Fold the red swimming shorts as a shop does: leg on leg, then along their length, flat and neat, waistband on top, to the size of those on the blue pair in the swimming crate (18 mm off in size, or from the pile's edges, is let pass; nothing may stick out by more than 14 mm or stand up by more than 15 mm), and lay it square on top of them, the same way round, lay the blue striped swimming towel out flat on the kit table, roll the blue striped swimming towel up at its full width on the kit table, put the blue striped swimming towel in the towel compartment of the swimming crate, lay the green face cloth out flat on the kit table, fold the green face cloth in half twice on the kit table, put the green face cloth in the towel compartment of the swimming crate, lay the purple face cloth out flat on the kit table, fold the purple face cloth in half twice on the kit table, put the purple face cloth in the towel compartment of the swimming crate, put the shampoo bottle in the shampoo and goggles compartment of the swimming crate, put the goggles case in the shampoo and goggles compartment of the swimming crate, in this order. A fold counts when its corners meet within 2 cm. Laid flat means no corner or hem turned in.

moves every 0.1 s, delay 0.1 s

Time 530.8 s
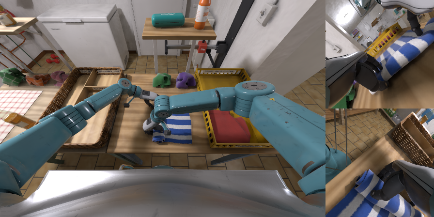C557 R490635304532595500405532500040t515519624i521574625m504574625e566561303 L489634346534594500406534500038t515479624i521426625m504426625e418577290 E500557

R501500500t501505500i500498500 L501501500t500495500i500503500
R502499500t501510499i500494500m500497500 L502500500500500501500t501488498i500507499m500504499
R502497500500500503500t501516497i500490498m500495499 L503498500500500503500t501482496i500511498m500506499
R502495500500500507500t501517496i500489498m500493499 L503496500500500506500t501484496i500511498m500506499
R503494500500500509500t501514497i499491498m500493499 L503495500500500508500t501489497i500509498m500506499e496489507
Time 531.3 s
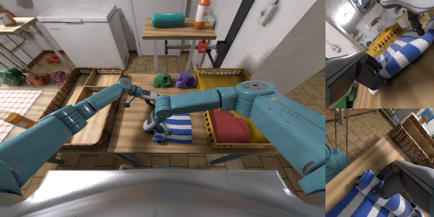C557 R491634304531595500405531500027t516528623i521568625m504571625e568561303 L490634346532595500405532500023t516469623i521432624m504430624e418577290 E500557

R504495500500500508500i499493499m500494499 L502495500500500508500t500493498e497488508
R503495500500500506500t501508498i500494499m500495499 L502495500500500506500t500493498i499507498m500504499
R503495500500500505500t501508497i500493498m500496499 L503495500500500504500t500493498m500504500
R504495500500500504500t501509497i500492498m500496499 L504495500500500503500t500492498i500507499
